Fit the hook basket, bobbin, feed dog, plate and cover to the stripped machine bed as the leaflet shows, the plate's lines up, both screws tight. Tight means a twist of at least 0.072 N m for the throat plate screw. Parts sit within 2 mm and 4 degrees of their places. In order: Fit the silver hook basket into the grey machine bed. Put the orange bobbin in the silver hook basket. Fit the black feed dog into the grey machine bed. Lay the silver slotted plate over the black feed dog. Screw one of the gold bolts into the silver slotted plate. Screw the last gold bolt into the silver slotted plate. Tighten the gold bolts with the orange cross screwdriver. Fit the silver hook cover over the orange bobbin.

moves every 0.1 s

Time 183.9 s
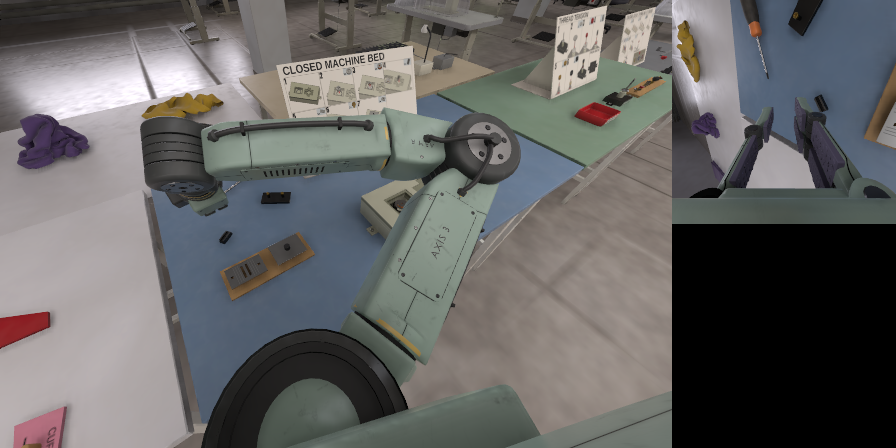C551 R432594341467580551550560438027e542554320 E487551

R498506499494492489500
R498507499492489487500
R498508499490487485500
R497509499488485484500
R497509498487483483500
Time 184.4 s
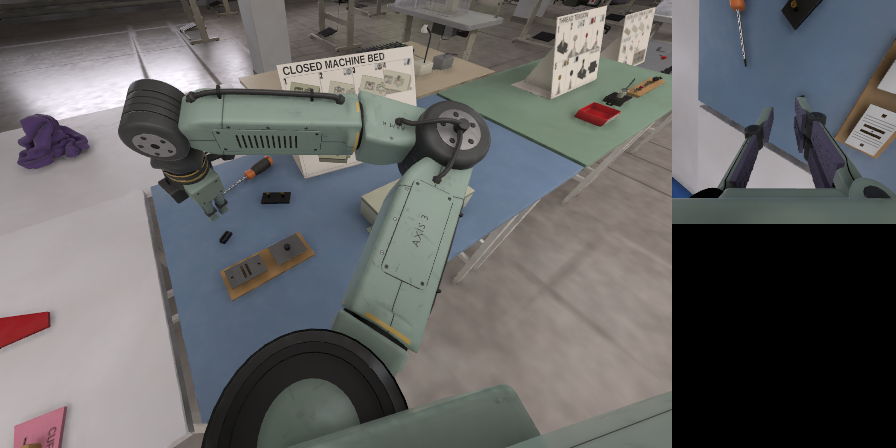C551 R431597341478592532574537443027e534553325 E487551

R497509498486482484500
R497510498486483486500e474502512
R498515499487484488500e476505511
R498519499489487490500
R499523499492491494500
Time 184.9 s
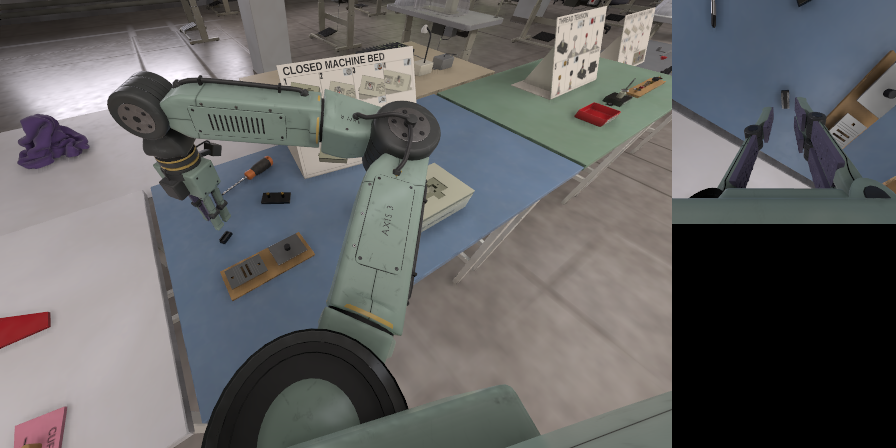C551 R430606340498600502594502466027e521555331 E487551

R499523499496495497500
R500518500499498499500
R500513500
R500509500
R500505500
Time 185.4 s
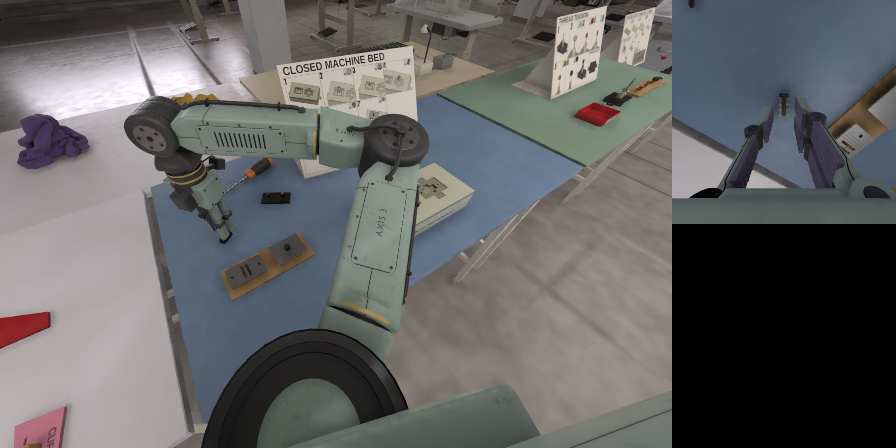C551 R430614340500600500595500469027e520561333 E487551

hold
R500501500
Re500496499
hold
hold
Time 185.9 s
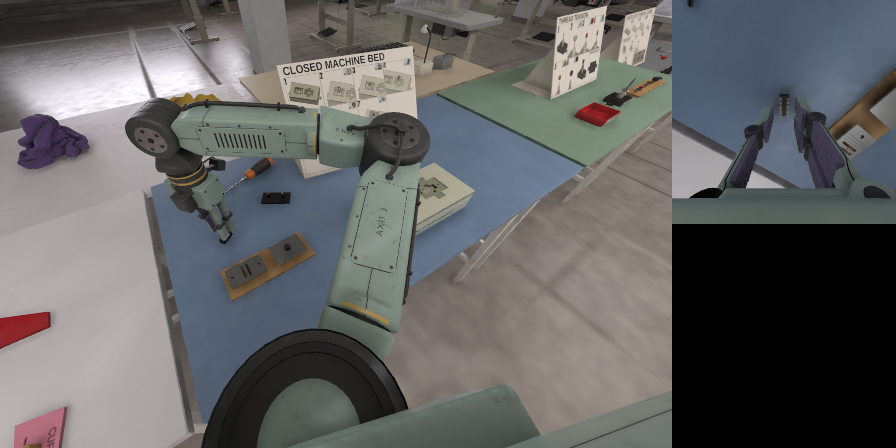C551 R430614340500600500595500468027e520560333 E487551

hold
R500505500
R500510500
R500512501499500499500
R500510500
R500508500
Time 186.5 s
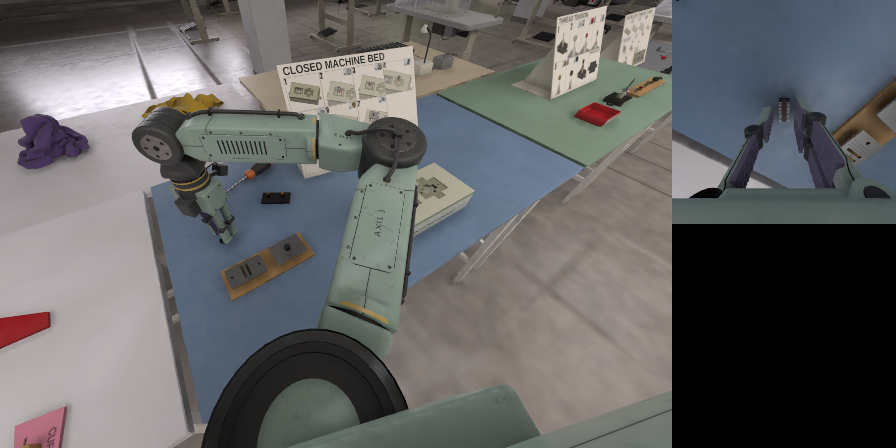C551 R430619340501600499595499468027e520563334 E487551

R500505500
R500502500
hold
hold
R500500500500500500481
hold
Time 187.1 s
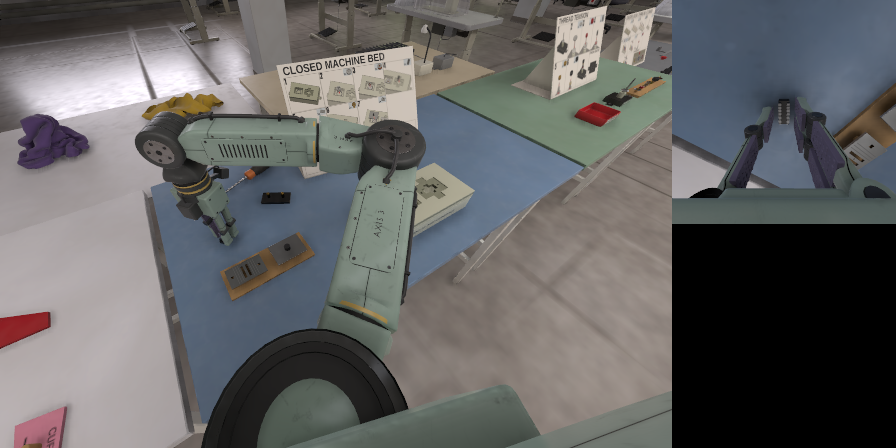C551 R430620340501600499595499468027e520564334 E487551

hold
hold
hold
hold
hold
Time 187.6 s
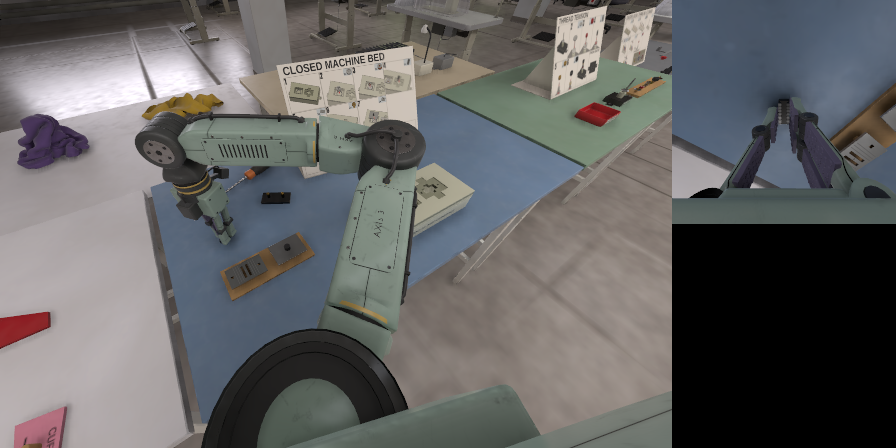C551 R430620340501600499595499468014e520564334 E487551

hold
R500496500
R500490500
R501481501
R502472501e501484496
R510467503500505500500
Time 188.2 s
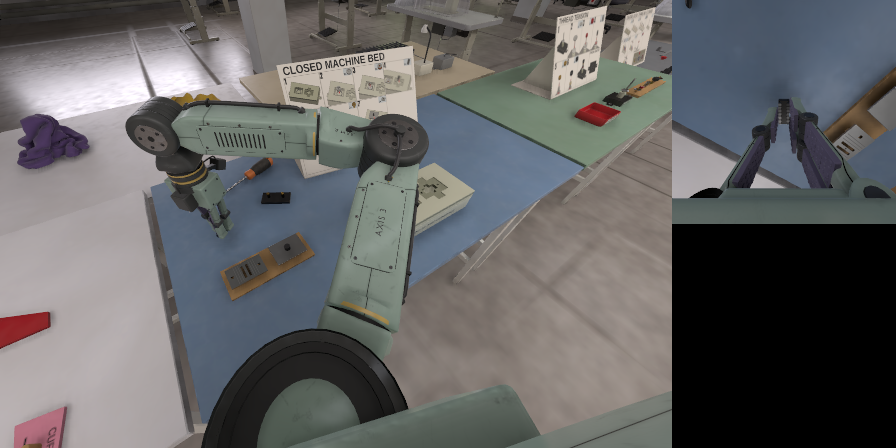C551 R430612340500600499595499468014e520560333 E487551

R524467505500513500500
R539473509500520500500e534486483
R549485511500524500500e542490478
R555493513500527499500e546495475
R555497513500527499500e543496473
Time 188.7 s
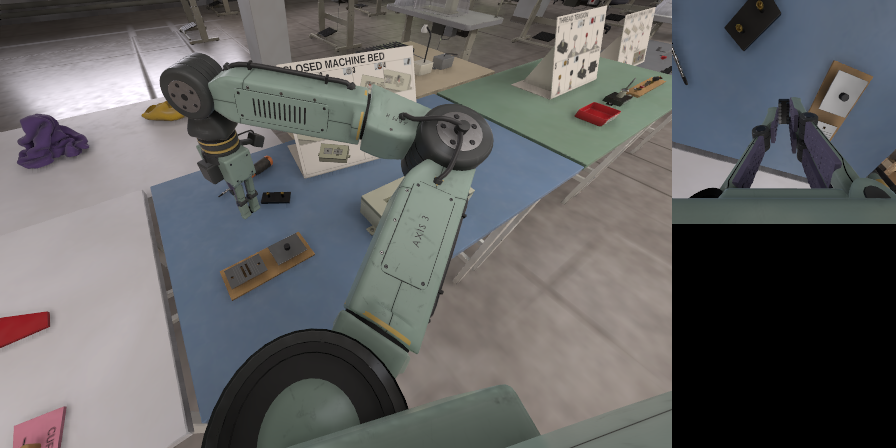C551 R451601345500600500577500436014e538553323 E487551

R555497513500527499500e541497471
R555496513500528500500e537498470
R556496514499528500500e534498469
R555496514499528499500e531498469
R556496513500528499500e527498469
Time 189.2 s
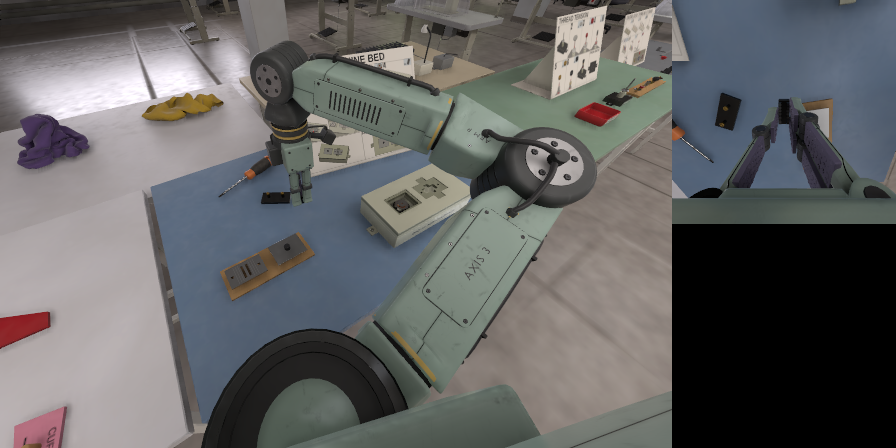C551 R480599352500600499536499407014e557553307 E487551

R555496513500527499500e524497469
R554496513500527499500e520496471
R555496513500528499500e517497473
R555497513500527499500e515498475
R555497513500527499500e512498478
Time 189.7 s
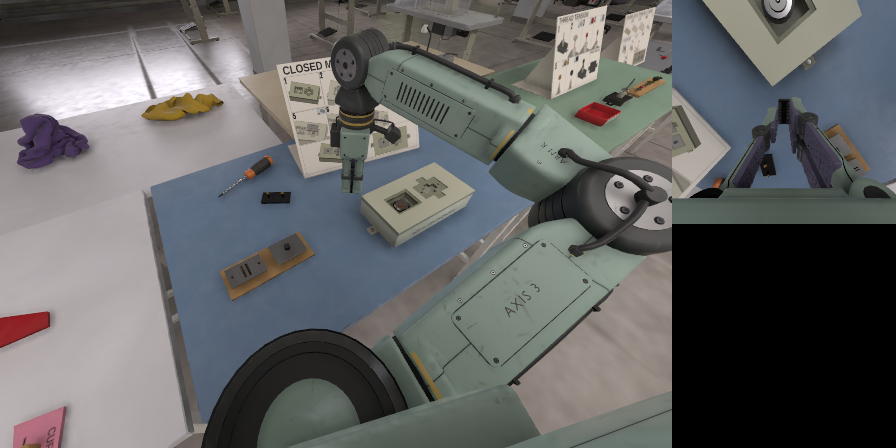C551 R510597359500600499486499401014e568552292 E487551

R555496513500528499500e510497480
R554496513501527499500e508497482
R554496513501527499500e506497485
R554496513500527499500e504498489
R553496513500526499500e502497493
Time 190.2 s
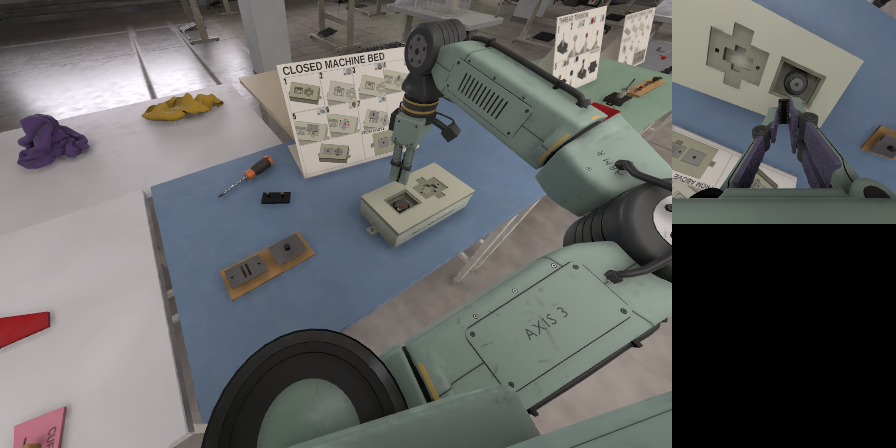C551 R540595366500600499439499421014e572551283 E487551

R550497512500525499500e501498495
R542503510501521499500e501500498
R530512507501515499500e502505499
R516517504500509500500e503507499
R506516502
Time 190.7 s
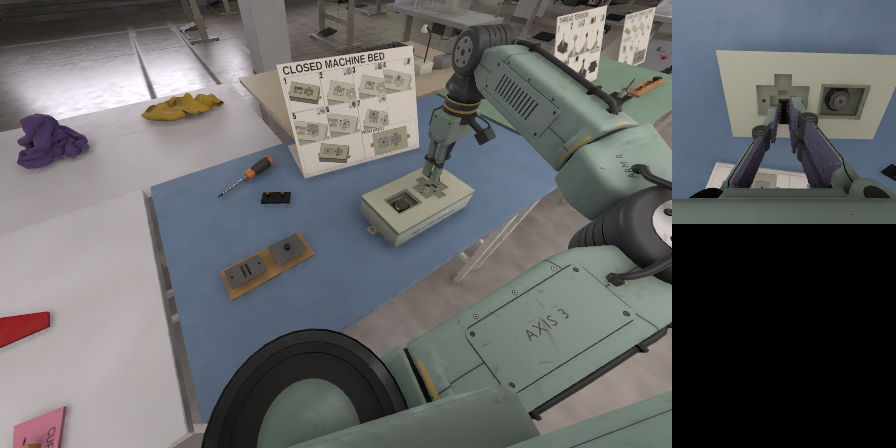C551 R559598370500600499416499446014e573552282 E487551

R501512501
R500508500
R500505500
hold
hold
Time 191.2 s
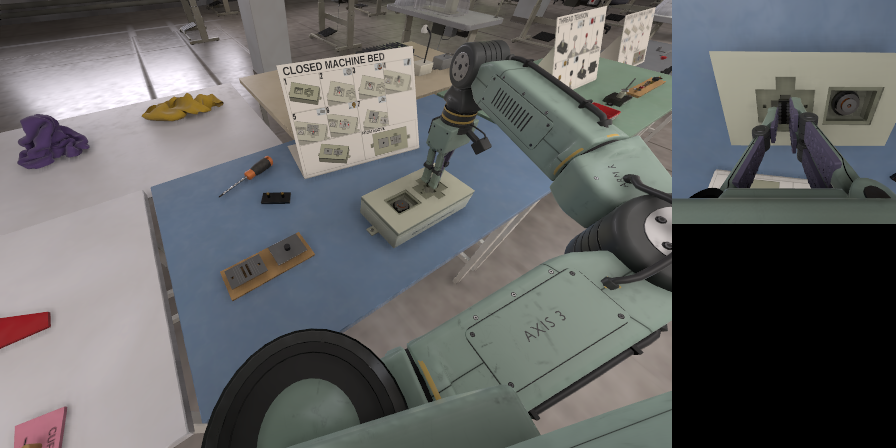C551 R560603370500600499416500446014e574554282 E487551

hold
hold
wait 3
R499502499501500496500
R498505497501500492500
R498506497501500492500
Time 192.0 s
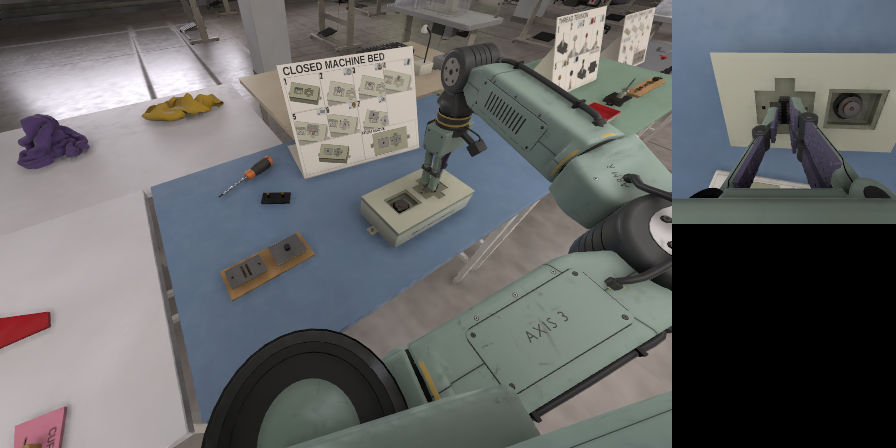C551 R559604370507600500416506446014e574553282 E487551

R499505499501500494500
R500503500
R500502500500500498500
R500502500
hold
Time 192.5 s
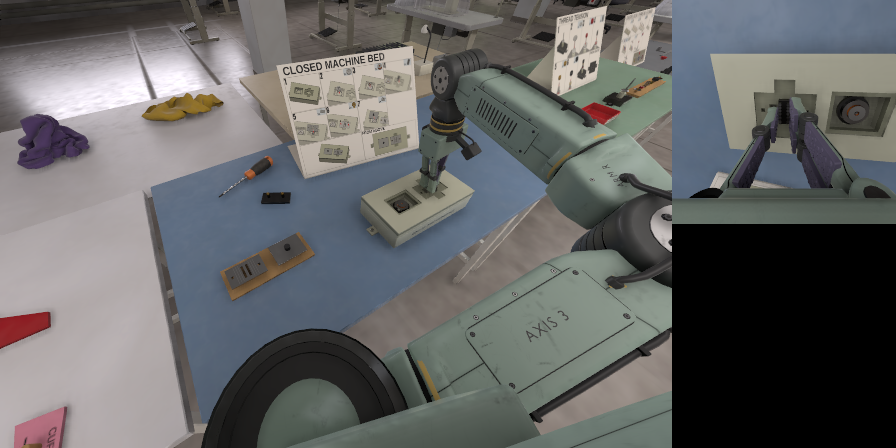C551 R559605370512599501416511446014e574553282 E487551

R499501500
R498501500500500501500
R498501500499500503500
R500501500499500505500
R501501500499500507500
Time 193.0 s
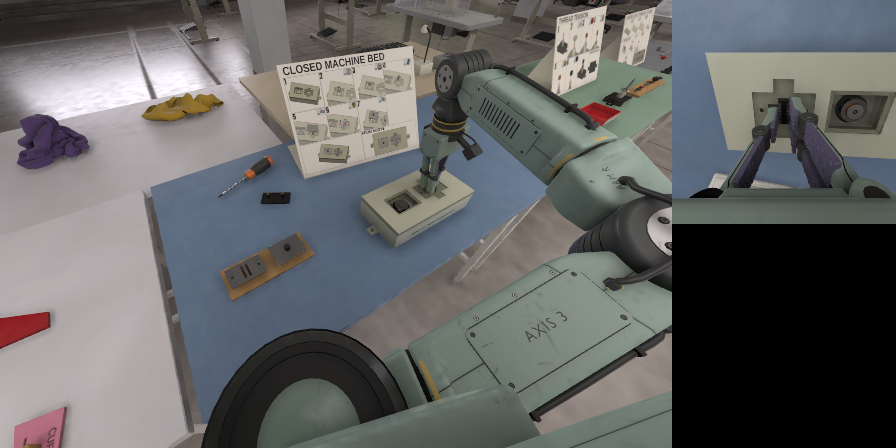C551 R559606370507600500416506447014e574554282 E487551

R501502500500500507500
R501503500500500505500e501502499
R501504500499500503500e500501499
hold
R500502500
